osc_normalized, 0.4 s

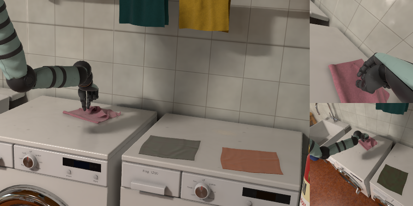R 567 -83 38, 12 2 -99, 96 24 12, 8, tips 15 36 124, 21 59 125, 5 58 125, -11 40 66, -27 38 60. Base. Camera -1183 -929 621, 92 28 -28, 30 -95 5

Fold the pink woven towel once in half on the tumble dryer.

[-0.002, 0.004, -0.122, 0.000, 0.000, 0.000, 0.82, 0.000, 0.000, 0.000, 0.000, 0.000, 0.000, 0.000, 0.000, 0.000, 0.000, 0.000, 0.000, 0.000, 0.000, -0.008, 0.000, 0.000, 0.000]
